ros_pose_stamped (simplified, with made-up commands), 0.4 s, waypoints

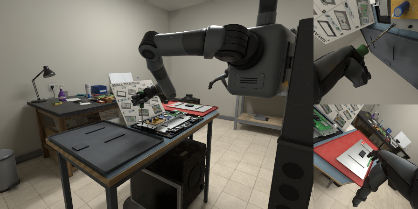R 469 -516 183, 0 0 -100, 98 21 0, 96, tips 17 -26 116, 31 121 114, 6 122 115, -20 122 111. L 579 264 171, -20 96 -21, -95 -14 29, 0, tips 23 -35 94, 25 -44 67, 6 -39 65, -13 -37 59. Base. Camera -163 804 370, 70 -68 -22, -70 -72 -1
right_pose: {position: {x: 0.4689, y: -0.5157, z: 0.1832}, orientation: {x: 0.628, y: 0.778, z: 0.001, w: 0.000}}
right_gripper: {position: 0.0960}
right_thumb: {thumb_x: 0.0165, thumb_y: -0.0264, thumb_z: 0.1159}
right_index: {index_x: 0.0307, index_y: 0.1208, index_z: 0.1138}
right_middle: {middle_x: 0.0056, middle_y: 0.1223, middle_z: 0.1150}
right_ring: {ring_x: -0.0195, ring_y: 0.1219, ring_z: 0.1113}
left_pose: {position: {x: 0.5792, y: 0.2643, z: 0.1709}, orientation: {x: -0.526, y: 0.574, z: 0.541, w: 0.318}}
left_gripper: {position: 0.0000}
left_thumb: {thumb_x: 0.0227, thumb_y: -0.0354, thumb_z: 0.0937}
left_index: {index_x: 0.0248, index_y: -0.0436, index_z: 0.0672}
left_middle: {middle_x: 0.0056, middle_y: -0.0394, middle_z: 0.0654}
left_ring: {ring_x: -0.0129, ring_y: -0.0365, ring_z: 0.0587}
base: {forward: 0.0000, left: 0.0000, turn_left: 0.000}

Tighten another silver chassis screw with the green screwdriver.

right_pose: {position: {x: 0.4695, y: -0.5153, z: 0.1833}, orientation: {x: 0.628, y: 0.778, z: 0.001, w: 0.000}}
right_thumb: {thumb_x: 0.0163, thumb_y: -0.0298, thumb_z: 0.1141}
right_index: {index_x: 0.0303, index_y: 0.1205, index_z: 0.1144}
right_middle: {middle_x: 0.0056, middle_y: 0.1223, middle_z: 0.1151}
right_ring: {ring_x: -0.0200, ring_y: 0.1217, ring_z: 0.1113}
left_pose: {position: {x: 0.5923, y: 0.2656, z: 0.1697}, orientation: {x: -0.463, y: 0.623, z: 0.509, w: 0.373}}
left_thumb: {thumb_x: 0.0227, thumb_y: -0.0361, thumb_z: 0.0937}
left_index: {index_x: 0.0248, index_y: -0.0451, index_z: 0.0639}
left_middle: {middle_x: 0.0056, middle_y: -0.0424, middle_z: 0.0635}
left_ring: {ring_x: -0.0129, ring_y: -0.0395, ring_z: 0.0609}
base: {forward: 0.0000, left: 0.0002, turn_left: 0.000}
